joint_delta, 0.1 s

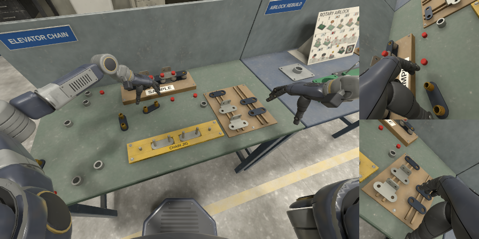R joints 85 68 -60 104 83 -87 -15, 432 -369 1042, 0 0 -100, 90 43 0, 96, tips 15 -12 123, 21 106 124, 4 106 125, -13 107 122, -28 104 102. L joints 42 81 -88 72 100 -56 -29, 589 149 944, -3 -2 -100, -59 81 0, 96, tips 15 10 124, 24 -104 125, 6 -104 126, -10 -40 66, -22 -39 60. Torso joints 585. Base. Head 0 54. Camera 106 -1 1436, 58 0 -81, 0 -100 0

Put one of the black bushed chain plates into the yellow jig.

R500500500500500500500500 L497495479494487530499500t500500500i500500500m500500500r500500500l500500500 B500500500
